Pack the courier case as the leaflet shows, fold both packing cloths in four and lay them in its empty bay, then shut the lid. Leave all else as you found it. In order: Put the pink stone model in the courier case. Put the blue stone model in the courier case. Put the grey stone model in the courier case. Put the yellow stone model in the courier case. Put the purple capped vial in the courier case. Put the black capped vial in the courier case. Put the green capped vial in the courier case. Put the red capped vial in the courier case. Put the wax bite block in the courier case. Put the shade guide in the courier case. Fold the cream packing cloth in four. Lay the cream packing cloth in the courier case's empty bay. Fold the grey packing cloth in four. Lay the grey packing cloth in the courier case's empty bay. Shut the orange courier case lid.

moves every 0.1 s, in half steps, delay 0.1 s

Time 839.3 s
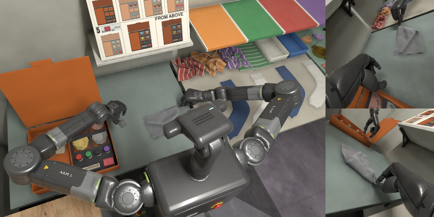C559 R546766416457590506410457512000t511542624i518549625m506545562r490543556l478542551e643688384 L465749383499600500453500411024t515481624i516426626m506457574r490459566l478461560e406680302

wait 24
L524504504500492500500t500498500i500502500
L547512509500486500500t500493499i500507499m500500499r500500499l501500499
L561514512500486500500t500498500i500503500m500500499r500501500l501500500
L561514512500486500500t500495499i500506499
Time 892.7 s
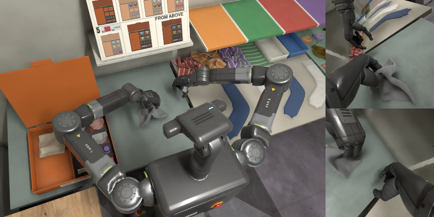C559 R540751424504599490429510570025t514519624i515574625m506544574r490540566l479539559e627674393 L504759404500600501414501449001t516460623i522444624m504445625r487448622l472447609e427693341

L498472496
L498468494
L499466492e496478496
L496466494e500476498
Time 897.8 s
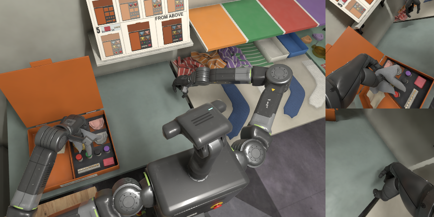C559 R539750424504599490429510570025t514519624i515574625m506544574r490540566l479539559e627674393 L432716345500600503490503401001t515460623i522444624m504444625r487448622l472447609e410696251

L443498452500472500500e527532456
L443500448498470502500e527534458
L450502445496476502500e526532464
L458504445494482500500e526526464
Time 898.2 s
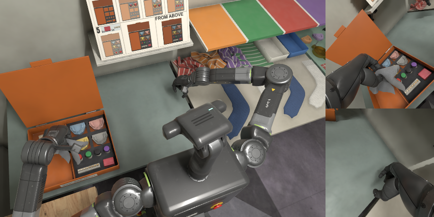C559 R539750424504599490429510570025t514519624i515574625m506544574r490540566l479539559e627674393 L420717334499600502512502401001t515460623i522444624m504444625r487448622l472447609e416703241

L462504445494484498500e526526468
L464504445494484500500
L464504445492484499500
L464502445492484499500
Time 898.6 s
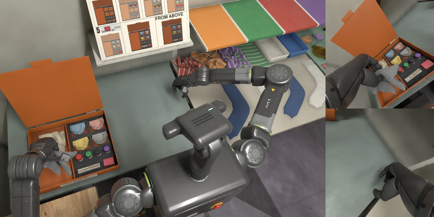C559 R539750424504599490429510570025t514519624i515574625m506544574r490540566l479539559e627674393 L411718322500600499524499403001t515460623i522444624m504444625r487448622l472447609e422708234

L465502448494484500500
L467504452494484500500e521516479
L480502469e510510495
hold
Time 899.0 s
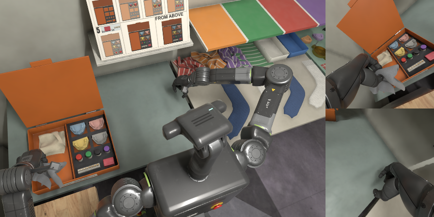C559 R539750424504599490429510570025t514519624i515574625m506544574r490540566l479539559e627674393 L404719311502600495534494406001t514460623i522444624m504444625r487448622l472447609e427711229

L500498500498500500500
hold
L502498502
hold
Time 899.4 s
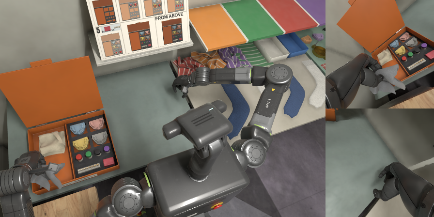C559 R539750424504599490429510570025t514519624i515574625m506544574r490540566l479539559e627674393 L404719311502600494535493406001t514460623i522444624m504444625r487448622l472447609e427712229

hold
hold
hold
hold
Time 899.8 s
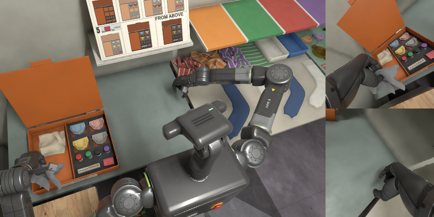C559 R539750424504599490429510570025t514519624i515574625m506544574r490540566l479539559e627674393 L404719311502600494535493406001t514460623i522444624m504444625r487448622l472447609e427712229

hold
hold
hold
hold
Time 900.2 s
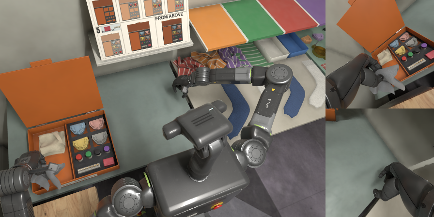C559 R539750424504599490429510570025t514519624i515574625m506544574r490540566l479539559e627674393 L404719311502600494534493406001t514460623i522444624m504444625r487448622l472447609e427712229

hold
hold
hold
hold
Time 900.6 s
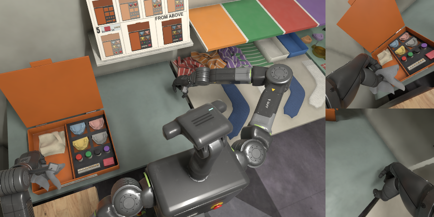C559 R539750424504599490429510570025t514519624i515574625m506544574r490540566l479539559e627674393 L404719311502600494534493406001t514460623i522444624m504444625r487448622l472447609e427712229

hold
hold
hold
hold
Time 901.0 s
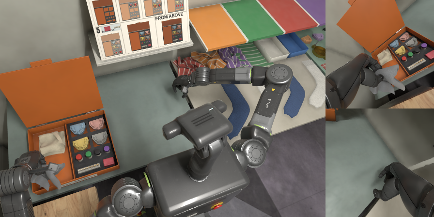C559 R539750424504599490429510570025t514519624i515574625m506544574r490540566l479539559e627674393 L404719311502600494534493406001t514460623i522444624m504444625r487448622l472447609e427712229

Le502490494
Le507472484
Le509464481
Le512460477
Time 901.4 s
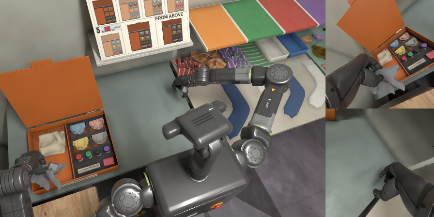C559 R539750424504599490429510570025t514519624i515574625m506544574r490540566l479539559e627674393 L404719311502600493534493406001t514460623i522444624m504444625r487448622l472447609e427709227

Le509464481
Le513460483
L502498502e513456483
Le513456485
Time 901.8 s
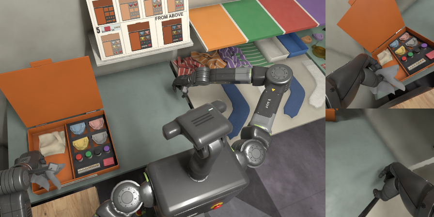C559 R539751424504599490429510570025t514519624i515574625m506544574r490540566l479539559e627674393 L404719311502600493535493406001t514460623i522444624m504444625r487448622l472447609e430701223

Le515456483
Le513462489
hold
hold
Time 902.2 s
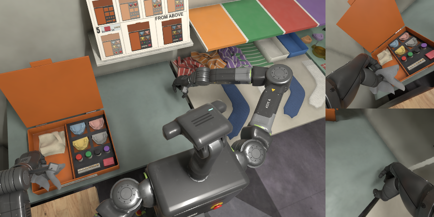C559 R539750424504599490429510570025t514519624i515574625m506544574r490540566l479539559e627674393 L404719311502600493534493406001t514460623i522444624m504444625r487448622l472447609e433692220

hold
hold
hold
hold
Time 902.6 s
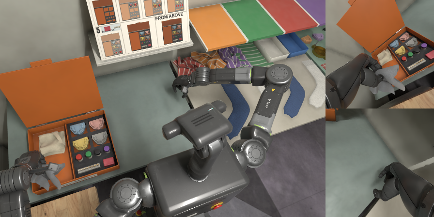C559 R539750424504599490429510570025t514519624i515574625m506544574r490540566l479539559e627674393 L404719311502600494534494406001t514460623i522444624m504444625r487448622l472447609e433691220

hold
hold
hold
hold
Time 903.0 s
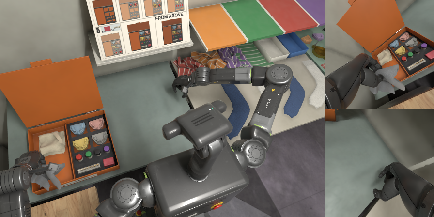C559 R539750424504599490429510570025t514519624i515574625m506544574r490540566l479539559e627674393 L404719311502600494534493406001t514460623i522444624m504444625r487448622l472447609e433691220

hold
hold
hold
L502512494498500500500
L503526484496500498500
